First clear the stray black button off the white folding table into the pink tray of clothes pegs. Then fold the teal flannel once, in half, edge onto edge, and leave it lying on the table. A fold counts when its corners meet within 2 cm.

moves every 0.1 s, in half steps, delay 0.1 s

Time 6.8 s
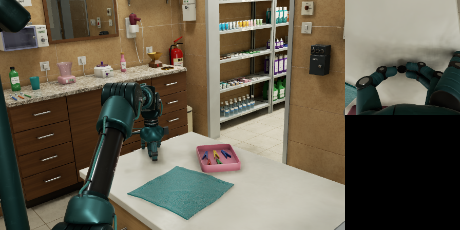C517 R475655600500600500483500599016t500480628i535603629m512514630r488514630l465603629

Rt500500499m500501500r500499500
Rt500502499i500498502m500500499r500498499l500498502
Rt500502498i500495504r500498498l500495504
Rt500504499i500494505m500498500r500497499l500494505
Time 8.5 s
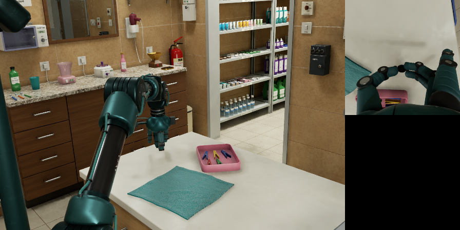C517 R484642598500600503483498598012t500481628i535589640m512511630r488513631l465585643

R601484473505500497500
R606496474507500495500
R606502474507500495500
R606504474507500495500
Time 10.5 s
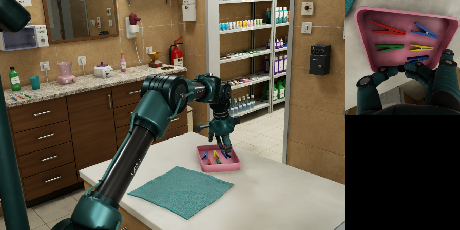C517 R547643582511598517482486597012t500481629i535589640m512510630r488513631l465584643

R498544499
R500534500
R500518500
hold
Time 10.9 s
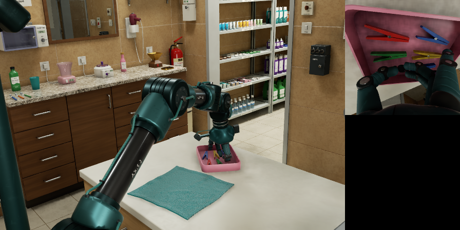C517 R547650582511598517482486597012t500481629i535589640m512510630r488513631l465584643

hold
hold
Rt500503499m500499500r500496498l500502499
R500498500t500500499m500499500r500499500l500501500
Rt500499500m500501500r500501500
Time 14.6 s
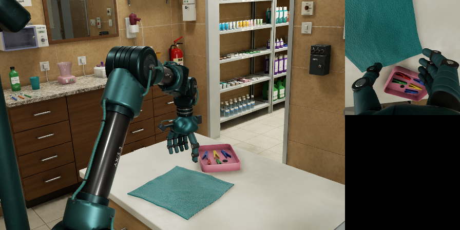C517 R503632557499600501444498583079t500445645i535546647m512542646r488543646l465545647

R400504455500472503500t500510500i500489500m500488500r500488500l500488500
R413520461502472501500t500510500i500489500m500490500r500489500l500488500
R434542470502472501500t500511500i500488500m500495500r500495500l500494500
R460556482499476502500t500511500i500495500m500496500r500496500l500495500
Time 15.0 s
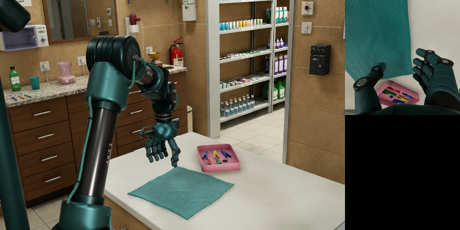C517 R486636549498600502429497571058t500454645i535533647m512530646r488530646l465532647

R481552492499484502500t500511500i500495500m500498500l500496500
R494538498t500511500r500498500
R498520499t500503500m500499500l500498500
Rt500512497i500493499m500494499r500494499l500494499
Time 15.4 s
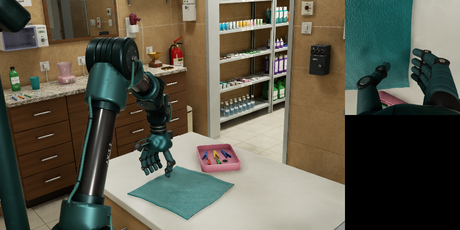C517 R484644548497600501424497566047t500464645i535529647m512528646r488529646l465529647

Rt500502500i500499500m500500501r500499500l500499500
Rt500505500m500501500
R502502501
R499510502m500501500
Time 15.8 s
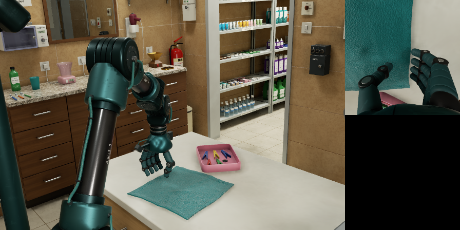C517 R484644548497600501425497566041t500469644i535527647m512528646r488527646l465527647

R497522503500498500500r500501500l500501500
R495528503
R497526503
R499516502
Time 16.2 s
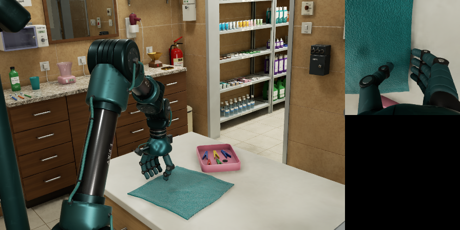C517 R483648549497600501424497565040t500470644i535527647m512528647r488528646l465528647

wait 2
Rt500502500i500498500m500498500r500499500l500498500
Rt500505500i500495500m500495500r500495500l500495500
Ri500495500m500495500
Rt500505500i500495500m500495500r500495500l500495500
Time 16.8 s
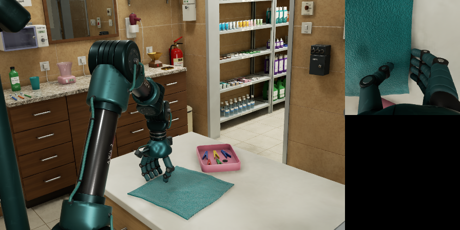C517 R483649549497600501424497565038t500471644i535526647m512526647r488527646l465526647

R500502500t500505500i500495500m500495500r500495500l500495500
Rt500505500i500495500m500495500r500496500l500495500
Rt500505500i500495500m500495500r500495500l500495500
R500504500t500505500i500494500m500495500r500495500l500495500
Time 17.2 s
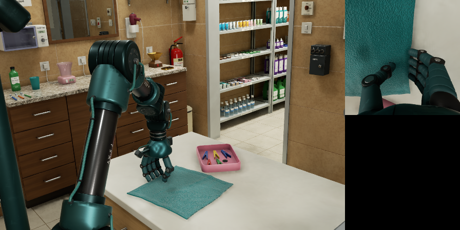C517 R483650549497600501424497565027t500475644i535520647m512520647r488521646l465520647

Rt500505500i500494500m500495500l500495500
Rt500505500i500494500m500495500r500495500l500495500
Rt500505500i500494500m500495500r500495500l500495500
Rt500505500m500495500r500495500l500495500
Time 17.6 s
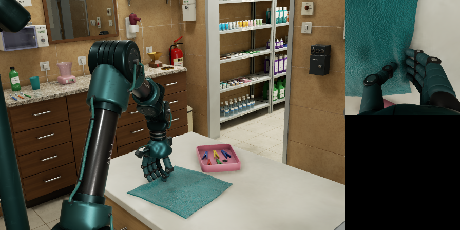C517 R483650549497600501424497565018t500479644i535514647m512515647r488516646l465515647

Rt500505500r500495500
Rt500505500
Rt500505500
Rt500503500r500500501
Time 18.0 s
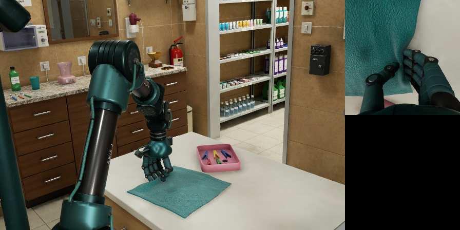C517 R483650549497600501424498565008t500484644i535510647m512510647r488510647l465510647

Rt500510495i500494498m500495498r500496498l500495498
Rt500519491i500490497m500491497r500491497l500491497
Rt500520489i500490496m500490496r500491496l500491496
Rt500515493i500495498m500492497r500493498l500495498
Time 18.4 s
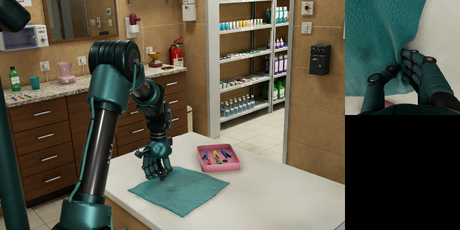C517 R483650549497600501424497565000t500490642i535502644m512509646r488508646l465503644

Rt500511495m500493498r500494498
Rt500509496i500501501m500494498r500495498l500501501
Rt500507497i500502501m500495498r500495498l500502501
Rt500506498i500502501m500495499r500496499
Rt500504498i500502501m500496499l500502501
R503496497t500503499i500502501r500497499l500502501
R508484491t500502499i500502501
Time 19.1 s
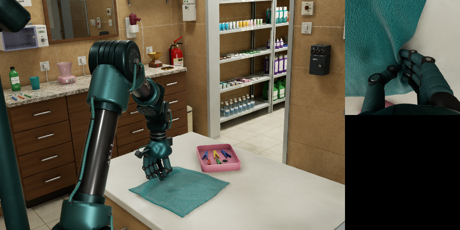C517 R483650549497600501424497565001t500489643i535502645m512509647r488508646l465504645

R517476483m500497499r500498499
R526470478t500501500l500501501
R536476470i500501500
R544482464l500501501
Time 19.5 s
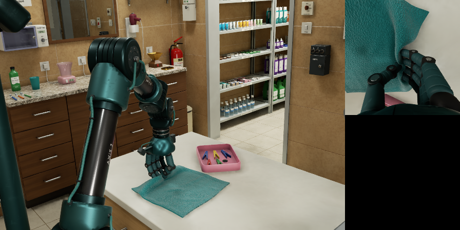C517 R487645545497600501424497565002t500489643i535504646m512509647r488508646l465505646

R548490459
R549496457t500501500r500498500
R550498456501500498500i500501501
R549500457
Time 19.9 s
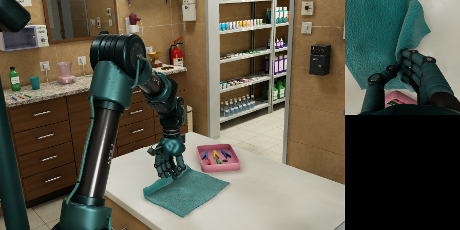C517 R497644536497600502424497565002t500488644i535505646m512509647r488508647l465506646

R550500456t500501500
R549502457t500500501
R548506459
R541510464m500498500
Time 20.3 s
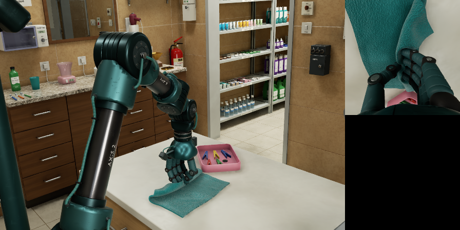C517 R507644528498600502424497565003t500487644i535505646m512508647r488508647l465506646

R536512470t500501500
R528512476
R520508483i500499500
Rm500498499
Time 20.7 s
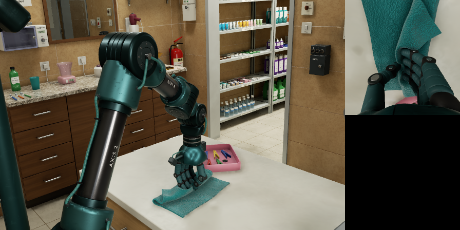C517 R513646523498600502424497565003t500487645i535505647m512508647r488508647l465506646

hold
hold
R499500502
Rt500494500i500508501m500506500r500506500l500508501
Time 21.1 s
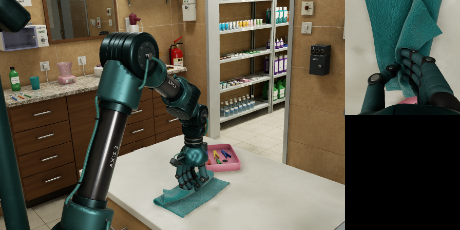C517 R513646522498600502424497565003t500487645i535505646m512508647r488508647l465506646

R497502503t500482501i500520502m500519501r500520501l500517502
Rt500474500i500525500m500525500r500525500l500530500
Rt500477499i500526499m500519499
R498498499500502500500t500484499i500517499m500516499r500515499l500517499
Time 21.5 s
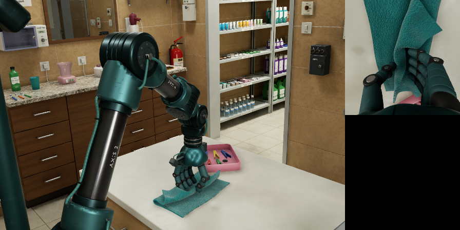C517 R513646523498600502424497565036t500472646i535524648m512526648r488526648l465526648

R497498485498512499500i500511499m500509499
R496500468497524497500
R496500452495532496500
R494500445494532495500i500501500r500501500
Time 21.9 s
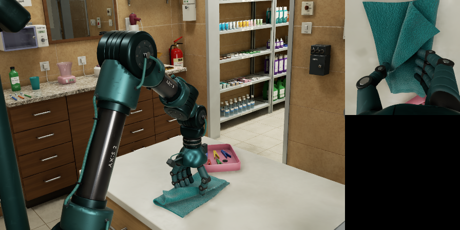C517 R512646518499600500433499574059t500461645i535538646m512538646r488537647l465537647

R494498442494532495500
R495500441494532495500
R499500442495532496500
R502500442495532496500
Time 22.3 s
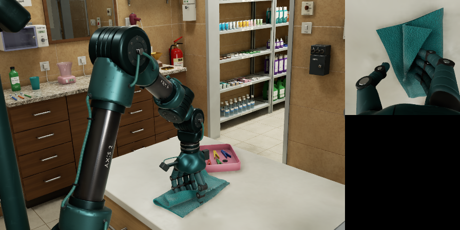C517 R511646506502600497451504587060t500460645i535538646m512538646r488538647l465537647

R509500442495522496500
R516500443497512497500
R521496447497504500500
R522488448
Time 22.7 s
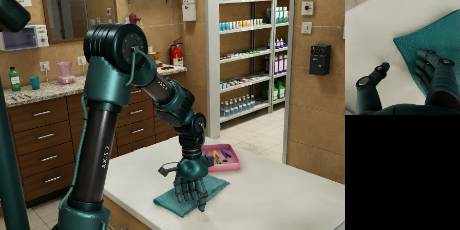C517 R514646495503600494461506592060t500460645i535538646m512538646r488538647l465537647

R519474459
R514462468
R507460482
R502466494
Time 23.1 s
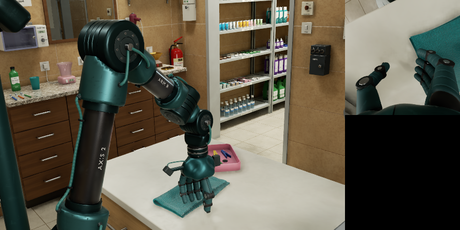C517 R517641489503600494461507592060t500460645i535538646m512538646r488538647l465537647

R500480500
R500492500
hold
hold
R504480495
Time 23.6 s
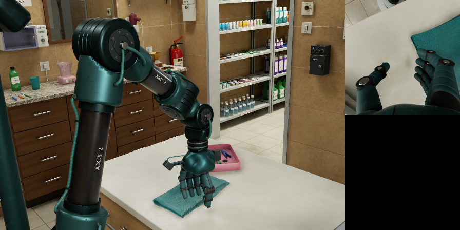C517 R517637488503600494461507592060t500460645i535538646m512538646r488538647l465537647

R508458491
R513436485
R514428483
R515422482
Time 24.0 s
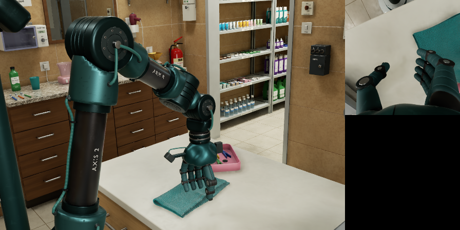C517 R519627486503600494461507592060t500460645i535538646m512538646r488538647l465537647

R514424483499500502500
R513436485
R510450488
R506472492
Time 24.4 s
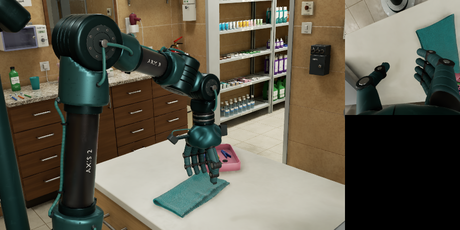C517 R521615483502600494461507592060t500460645i535538646m512538646r488538647l465537647

hold
R500500500
hold
hold
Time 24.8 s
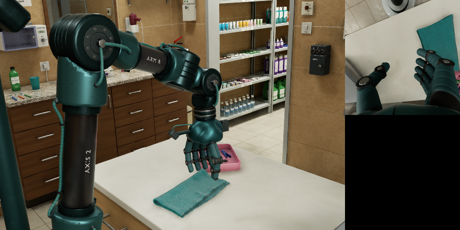C517 R522612482502600494461507592060t500460645i535538646m512538646r488538647l465537647

hold
hold
hold
hold
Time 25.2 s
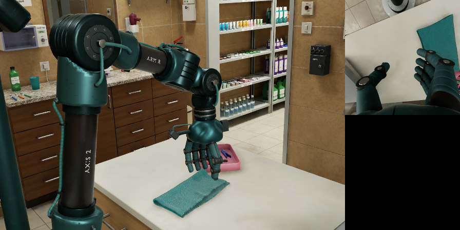C517 R522612482502600493461507592060t500460645i535538646m512538646r488538647l465537647

hold
hold
hold
hold
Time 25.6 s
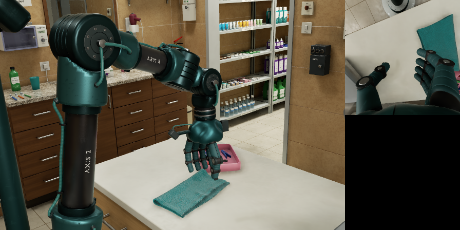C517 R522612482502600493461507592060t500460645i535538646m512538646r488538647l465537647

done
